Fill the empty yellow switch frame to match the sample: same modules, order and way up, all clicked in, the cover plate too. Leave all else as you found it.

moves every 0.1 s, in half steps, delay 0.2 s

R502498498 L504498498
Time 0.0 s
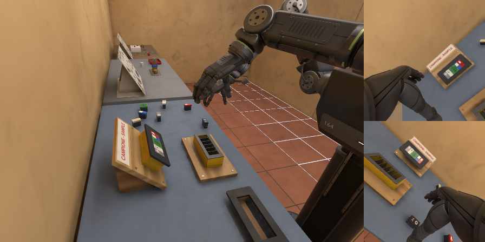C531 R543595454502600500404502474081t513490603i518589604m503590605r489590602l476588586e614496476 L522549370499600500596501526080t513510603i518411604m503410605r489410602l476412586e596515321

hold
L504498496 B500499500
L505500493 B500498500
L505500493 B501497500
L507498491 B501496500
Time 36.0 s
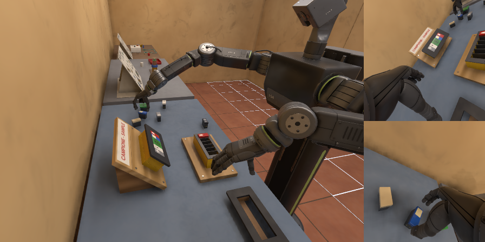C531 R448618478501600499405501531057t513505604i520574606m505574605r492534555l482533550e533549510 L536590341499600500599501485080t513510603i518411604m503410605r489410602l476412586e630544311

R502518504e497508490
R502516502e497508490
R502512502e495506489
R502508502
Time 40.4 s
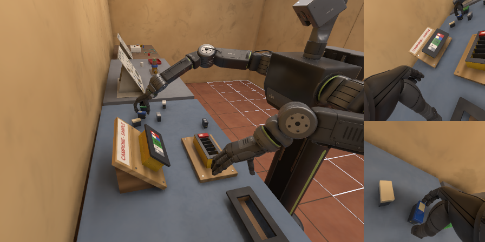C531 R448623479501600499405501531054t513506604i520573606m505572605r492533556l482533550e533551509 L536590341499600500599501485080t513510603i518411604m503410605r489410602l476412586e630544311

R496500498500482500500
R496500498500478502500
R498500498500480502500
R498500500500484500500
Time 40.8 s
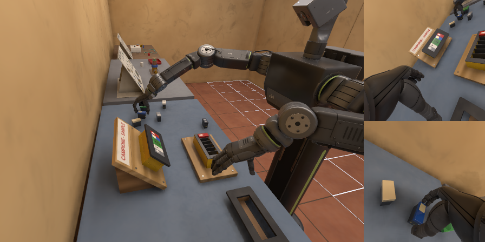C531 R448623478501600500403501525054t513506604i520573606m505572605r492533556l483533550e533551509 L536590341499600500599501485080t513510603i518411604m503410605r489410602l476412586e630544311

R500500500500488500500
R500500500
hold
hold
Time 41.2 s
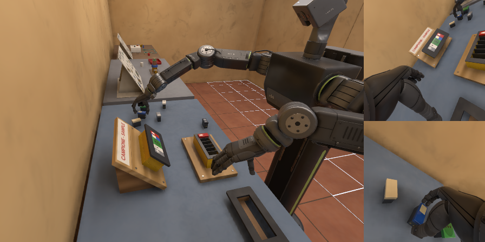C531 R447623478501600500401501516054t513506604i520573606m505572605r492533556l483533550e533552510 L536590341499600500599501485080t513510603i518411604m503410605r489410602l476412586e630544311

hold
Rt500503500i500499499m500497500
Rt500506500i500497499m500495500
Ri500496500m500495500
Rt500505500i500494500m500495500
Rt500504500i500495500m500495500
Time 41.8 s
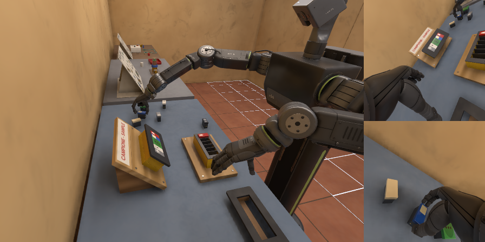C531 R447623478501600500401501515048t513509604i520571605m505569605r492533556l483533550e533552510 L536590341499600500599501485080t513510603i518411604m503410605r489410602l476412586e630544311

Rt500504500i500495500m500495500
Rt500499500i500495500m500501500
Rt500504500i500499500m500498500
Rt501513498i500496499m500495498r500500498l500500498
Rt502522496i499492499m500490498
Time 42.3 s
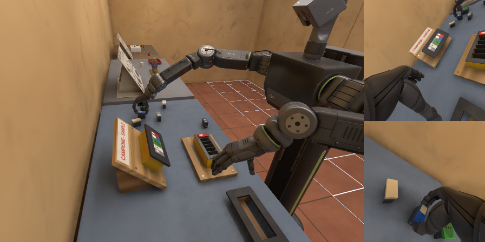C531 R447623478501600500401501515041t513511605i520565605m505565605r492533556l483533550e533552510 L536590341499600500599501485080t513510603i518411604m503410605r489410602l476412586e630544311

Rt502522495i499491498m500490497r500500497
Rt501522495i499489498m499489497l501500498
Rm499488497r500500498
Rr500500498l501500498
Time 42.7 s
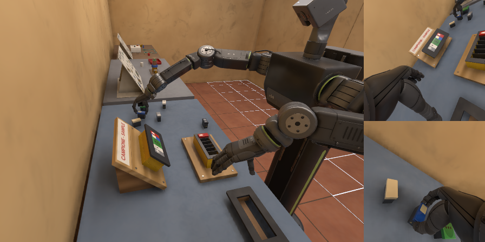C531 R447623478501600500401501515039t513514604i520565605m506565605r492533554l482533548e533552510 L536590341499600500599501485080t513510603i518411604m503410605r489410602l476412586e630544311

Rr500500498l500500498
hold
R504496502r500500498l500500498
R504488500498500500500
R504476500
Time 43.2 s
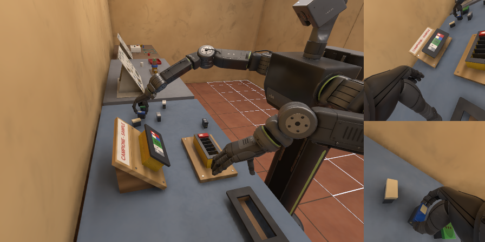C531 R447623478501600500401501515039t513514604i520565605m505565605r492533551l483533545e533552510 L536590341499600500599501485080t513510603i518411604m503410605r489410602l476412586e630544311

R504460500r499501498l500501499
R506444499498500498500
R517430494
R533424486500498498500e515452524
